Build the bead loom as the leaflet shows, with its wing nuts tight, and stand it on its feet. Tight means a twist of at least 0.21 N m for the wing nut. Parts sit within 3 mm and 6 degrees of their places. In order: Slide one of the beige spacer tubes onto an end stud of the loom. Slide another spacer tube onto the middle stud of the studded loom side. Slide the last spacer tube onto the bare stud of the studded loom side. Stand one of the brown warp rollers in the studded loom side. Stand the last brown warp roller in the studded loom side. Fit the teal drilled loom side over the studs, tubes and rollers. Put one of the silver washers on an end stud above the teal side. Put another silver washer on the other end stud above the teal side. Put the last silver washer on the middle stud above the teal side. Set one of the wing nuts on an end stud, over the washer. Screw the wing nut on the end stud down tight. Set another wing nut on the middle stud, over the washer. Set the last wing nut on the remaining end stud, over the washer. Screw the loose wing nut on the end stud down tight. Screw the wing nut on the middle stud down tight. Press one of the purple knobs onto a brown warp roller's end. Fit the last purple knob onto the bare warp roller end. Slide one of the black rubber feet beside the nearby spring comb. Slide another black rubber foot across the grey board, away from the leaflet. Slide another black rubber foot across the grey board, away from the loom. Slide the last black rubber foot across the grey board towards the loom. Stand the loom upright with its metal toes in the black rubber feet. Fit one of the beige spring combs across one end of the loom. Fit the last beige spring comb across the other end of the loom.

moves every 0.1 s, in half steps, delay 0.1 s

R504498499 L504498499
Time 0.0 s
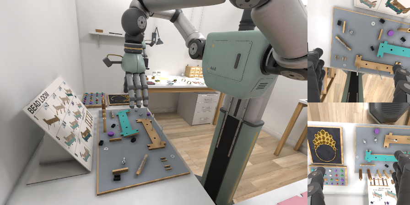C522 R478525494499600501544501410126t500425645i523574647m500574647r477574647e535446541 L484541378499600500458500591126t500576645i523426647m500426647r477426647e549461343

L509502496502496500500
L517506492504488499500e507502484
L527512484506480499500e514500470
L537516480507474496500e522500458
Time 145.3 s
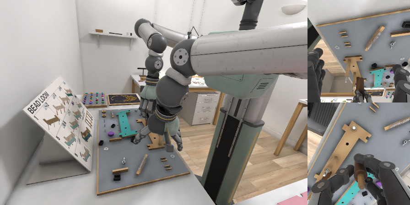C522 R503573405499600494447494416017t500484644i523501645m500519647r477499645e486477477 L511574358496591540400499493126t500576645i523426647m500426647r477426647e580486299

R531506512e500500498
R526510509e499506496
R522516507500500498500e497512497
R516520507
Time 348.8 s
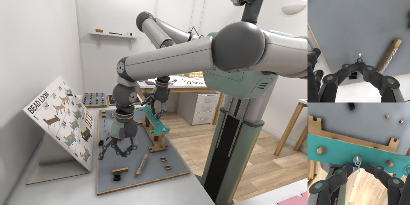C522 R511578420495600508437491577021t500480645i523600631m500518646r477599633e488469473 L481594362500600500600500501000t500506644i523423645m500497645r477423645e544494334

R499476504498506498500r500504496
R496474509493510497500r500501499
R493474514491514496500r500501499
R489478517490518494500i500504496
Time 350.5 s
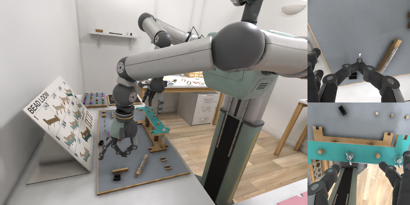C522 R508569425501600499451501587103t500440650i523581644m500561650r477580644e489467490 L481594362500600500600500501000t500506644i523423645m500497645r477423645e544494334

Rt500489497
Rt500494498
R502498500500502500500t500499499i500497501m500498500r500497501
R500498502500512500500t500504499i500495500m500494500r500494500
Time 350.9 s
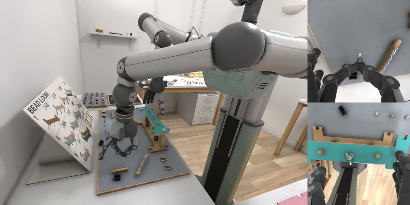C522 R508569425501600499451501587126t500425646i523574646m500573646r477575646e489467490 L481594362500600500600500501000t500506644i523423645m500497645r477423645e544494334

R499500504500526500500t500507499i500492500m500491500r500491500
R496500509500542500500t500509499i500490500m500490500r500490500
R494500511500558500500t500510500i500490500m500489500r500490500
R496500511500564500500t500509500i500489500m500489500r500489500e500504510
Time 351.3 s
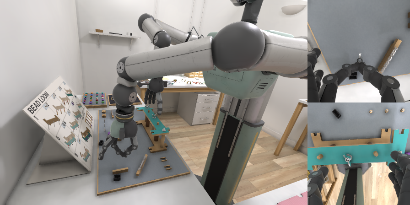C522 R507570426501600499468501595114t500432645i523565647m500564647r477565647e489468491 L481594362500600500600500501000t500506644i523423645m500497645r477423645e544494334

R496500511500566500500t500507500i500489500m500489500r500489500
R494500510500566500500t500506500i500489500m500489500r500489500
R494502510502568500500t500506499i500489500m500489500r500489500
R494502510502566502500t500507499i500489500m500495500r500489500
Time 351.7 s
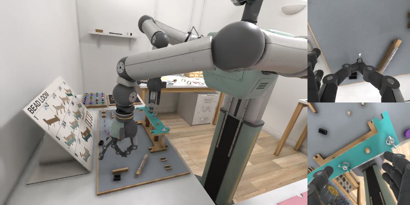C522 R505570429501600499523501597089t500442646i523551647m500549647r477551647e489470495 L481594362500600500600500501000t500506644i523423645m500497645r477423645e544494334

R494500511500566502500t500508500i500496500m500495500r500495500e500504510
R494500511500566500500t500509500i500495500m500496500r500495500e501504514
R494502511500568500500t500510500e501508514
R494504511500566500500t500501500m500499500
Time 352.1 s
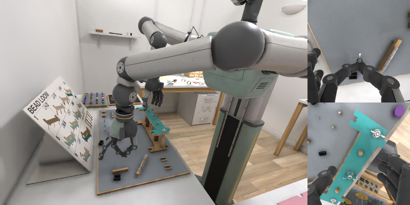C522 R503571431500600499567501574074t500450645i523543647m500543647r477543647e489472499 L481594362500600500600500501000t500506644i523423645m500497645r477423645e544494335

R496504511500560500500t500505500i500494500m500495500r500495500
R497512507500548500500t500500499i500499500m500499500r500499500
R497522505502534500500t500504500r500501500
R498530502502518500500t500503500i500500499m500499500r500499500
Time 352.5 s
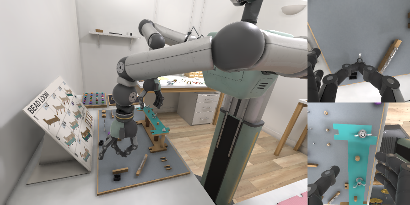C522 R501573434500600499591500541068t500454645i523539647m500540647r477539647e488475501 L481594362500600500600500501000t500506644i523423645m500497645r477423645e544494334

R502532500i500501500m500501500r500501500
R504528499500502500500i500501500
R502524502
R502518502
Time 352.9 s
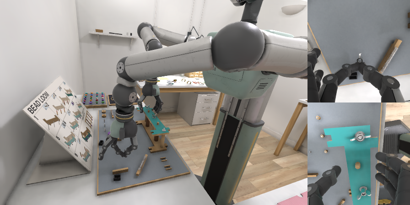C522 R501580434501600500594500535066t500457645i523540647m500541647r477540647e487479499 L481594362500600500600500501000t500506644i523423645m500497645r477423645e544494334

R502512502
R504506499
hold
hold
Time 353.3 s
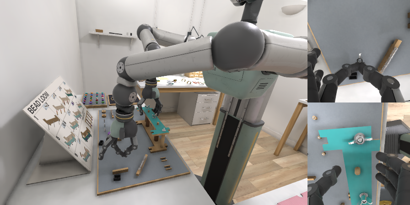C522 R501582434501600500594500535066t500457645i523540647m500541647r477540647e487481499 L481594362500600500600500501000t500506644i523423645m500497645r477423645e544494334

hold
Rt500503500i500497500m500497500r500497500
Rt500505500i500495500m500495500r500495500
hold
Rt500505500i500495500m500495500r500495500
Rt500505500i500495500m500495500r500495500
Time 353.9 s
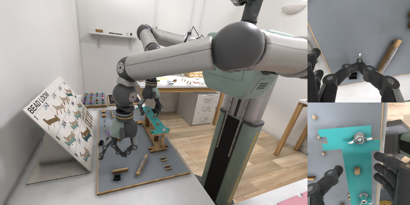C522 R501582434500600500593500535057t500461645i523536647m500536647r477536647e487481499 L481594362500600500600500501000t500506644i523423645m500497645r477423645e544494334

R502498500t500505500i500495500m500495500r500495500
Rt500505500i500495500m500495500r500495500
Rt500505500i500495500m500495500r500495500
Rt500505500i500495500m500495500r500495500
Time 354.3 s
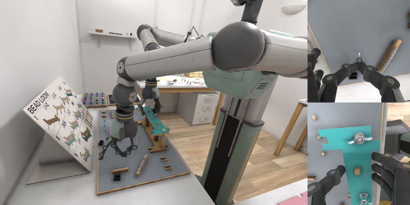C522 R501582434501600500593500535047t500466645i523531647m500531647r477531647e487481499 L481594362500600500600500501000t500506644i523423645m500496645r477423645e544494334

Rt500506500i500495500m500495500r500494500 Lt500491496
Ri500494500m500494500r500494500
Rt500506500r500494500 Lm500514493
Rt500501499i500494499m500494499r500493499
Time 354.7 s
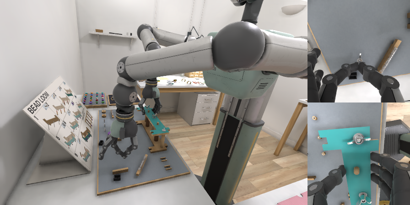C522 R501582435500600500594500535042t500469646i523528647m500528647r477528647e487480499 L481593362500600500600500501000t500506644i523423645m500496646r477423645e544494335

Ri500493499m500493499r500493499
Rr500493499
R501504496500500502500t500501500
Rt500501500i500494500m500494500r500493500 L504492499
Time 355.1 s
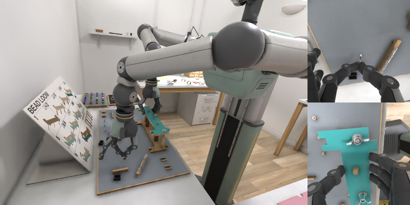C522 R501582435500600499594500535042t500466645i523525647m500525647r477525647e487480499 L481593362500600500600500501000t500506644i523423645m500495646r477423645e544494335

R499504496t500501500 L506486501
Rt500501500i500494500m500494500e499496496 L509476502
Ri500493499m500493499r500497499 L511470504e505476493
Rt500501500i500492499m500492499 L515462505e507462494
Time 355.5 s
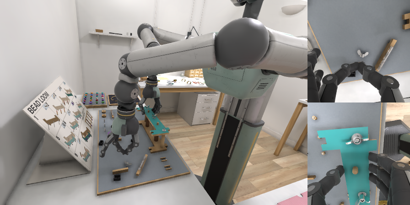C522 R501582434500600500593500536042t500464645i523524648m500524648r477524648e487479499 L482589363500600500600500501000t500505644i523423645m500495646r477423645e545490333

Ri500492499 L518458508502502500500e509458494
Rt500503499i500497499m500497499r500496499 L521460510504506501500e512466487
Rt500509498i500495498m500495498r500494498 L521462512505508503500
Rt500514497i500492497m500493497r500492497 L525470513507512505500
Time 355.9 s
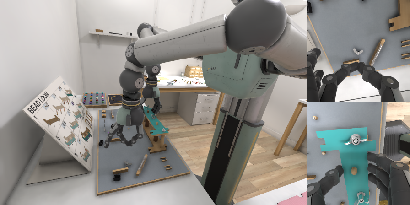C522 R501581434500600500593500536042t500463645i523523647m500523647r477523647e487479498 L486581365499600502600501497000t500505644i523423645m500495646r477423645e548482329

Rt500515497m500491497r500491497 L530472516509514504500
Rr500492498 L532470517511518506500
L532470517512520508500
Ri500493499m500493499r500494499 L532474517511518506500
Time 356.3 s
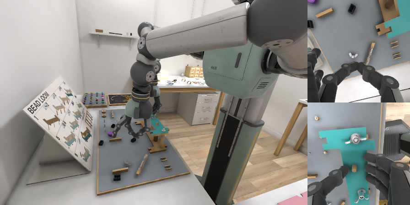C522 R501580434499600499594501535028t500473643i523518645m500519645r477519645e487478499 L493574369494599510599507485000t500505643i523423645m500495646r477423645e554480321

Rt500507499r500494500 L531478520511516506500m500516492
L533480521509514504500
Rt500507499i500493499m500493499r500493499 L538484524507512503500
L541490528504508501500e515494486
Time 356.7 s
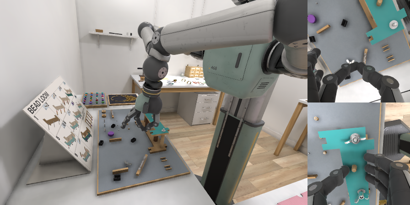C522 R501580434500600500594500535028t500473643i523518646m500518645r477519646e487478499 L499570373492598517596512476000t500505643i523423645m500495647r477423645e559479316

Rt500508499m500492499r500493499 L541496528e510494492
Ri500493499r500493499 L541498530e507498494
L542500532e503502497
Rt500509498i500492498r500492498 L541502530e502502498
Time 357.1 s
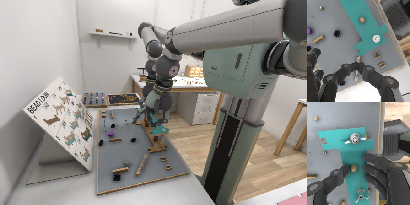C522 R501580434500600500594500534027t500473644i523517646m500518646r477518646e487478499 L510570381492598518596513474000t500504643i523423645m500494647r477423645e562478314

Rm500492498 L539504526e500502498
L532508524e498504498
L522510518
L517512513
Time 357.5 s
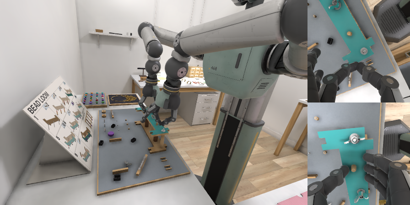C522 R501580434500600500594500535027t500473644i523517646m500517646r477518646e487478499 L517571386492598518596512474000t500504643i523423645m500494647r477423645e561479314

L512514510t500493497
L508514507
L503514503
L502510502t500493497m500517491
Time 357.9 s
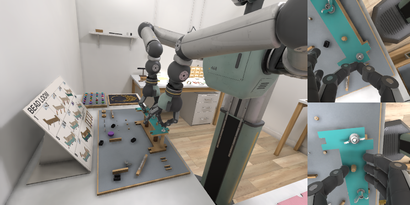C522 R501580434500600500594500535027t500472644i523517646m500517646r477518646e487478499 L518574388493598518596512474000t500504643i523423645m500494647r477423645e560481314

L502506500
hold
hold
Lt500493497
hold
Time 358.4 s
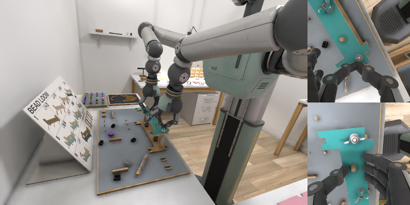C522 R501580434500600500594500535027t500472644i523517646m500517646r477517646e487478499 L519575388493598518596512474000t500503643i523423645m500494647r477423645e560482314

hold
hold
L498502500
L496502501
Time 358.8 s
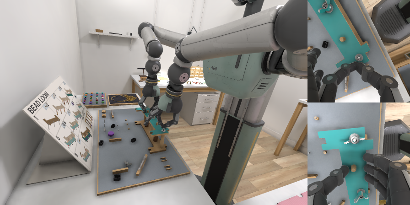C522 R501580434500600500594500535027t500472644i523517646m500517646r477517646e487478499 L519575388492598518596512474000t500503643i523423645m500493647r477423645e560482314

hold
hold
hold
hold
hold
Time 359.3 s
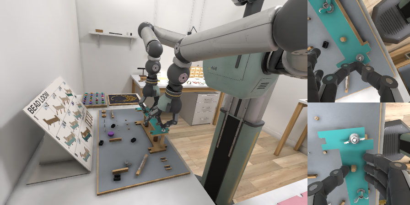C522 R501580434500600500594500535027t500472644i523517646m500517646r477517646e487478499 L518575388493598518596512474000t500503643i523423645m500493647r477423645e560482315

hold
hold
hold
hold
hold
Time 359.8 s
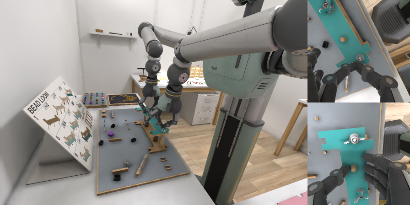C522 R501580434500600500594500535027t500472644i523517646m500517646r477517646e487478499 L518575388493598518596512474000t500503643i523423645m500493647r477423645e560482315

hold
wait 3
Rt500500501i500501501m500501501r500501501
Rt500505500i500498500m500498500r500499500
Rt500510498i500495499m500495499r500496499
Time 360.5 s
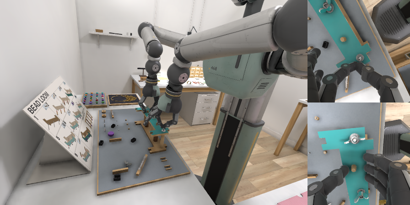C522 R501580434500600500594500535028t500472644i523518646m500518646r477519646e487478499 L518575388493598518596512474000t500503643i523423645m500493647r477423645e560482314

Rt500512497i500494498m500493498r500494498
Ri500493498
hold
Rr500494499
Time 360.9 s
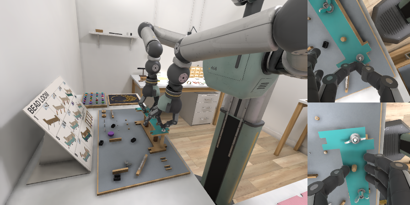C522 R501580434500600500594500535027t500474644i523518646m500518646r477519645e487478499 L518575388493598518596512474000t500502643i523423645m500493647r477423645e560482314

hold
hold
hold
hold
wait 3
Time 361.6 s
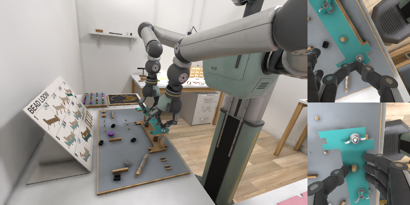C522 R501580434500600500594500535027t500474644i523518646m500518646r477519646e487478499 L518575388493598518596512474000t500502643i523423645m500493647r477423645e560482314

hold
hold
hold
hold
hold
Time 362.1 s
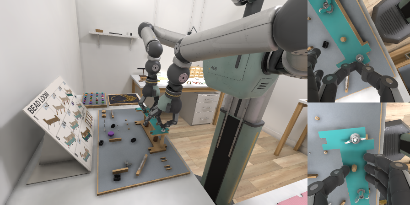C522 R501580434500600500594500535027t500474644i523518646m500518646r477519646e487478499 L518575388493598518596512474000t500502643i523423645m500493647r477423645e560482314

hold
hold
hold
hold
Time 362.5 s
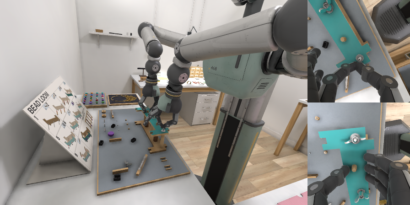C522 R501580434500600500594500535027t500474644i523518646m500518646r477519646e487478499 L518575388493598518596512474000t500502643i523423645m500493647r477423645e560482314

hold
hold
hold
hold
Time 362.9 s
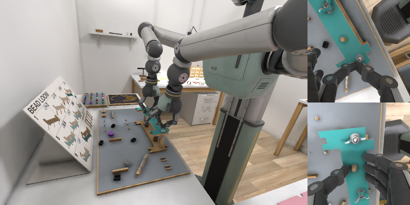C522 R501580434500600500594500535027t500474644i523518646m500518646r477519646e487478499 L518575388493598518596512474000t500502643i523423645m500493647r477423645e560482314

hold
hold
hold
hold
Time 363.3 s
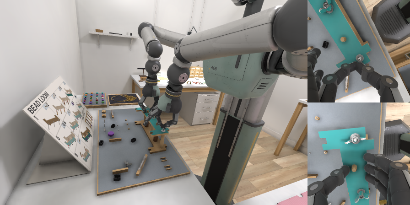C522 R501580434500600500594500535027t500474644i523518646m500518646r477519646e487478499 L518575388493598518596512474000t500502643i523423645m500493647r477423645e560482314

hold
hold
hold
hold
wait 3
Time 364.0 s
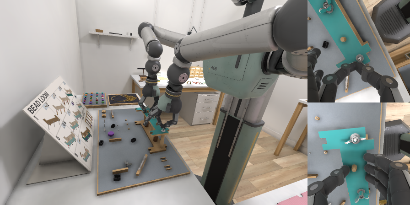C522 R501580434500600500594500535027t500474644i523518646m500518646r477519646e487478499 L518575388493598518596512474000t500502643i523423645m500493647r477423645e560482314

hold
hold
hold
hold
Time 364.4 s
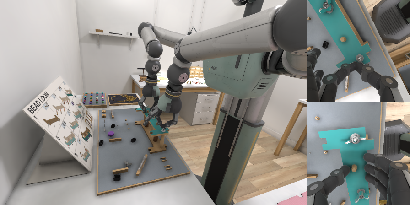C522 R501580434500600500594500535027t500474644i523518646m500518646r477519646e487478499 L518575388493598518596512474000t500502643i523423645m500493647r477423645e560482314

hold
hold
hold
hold
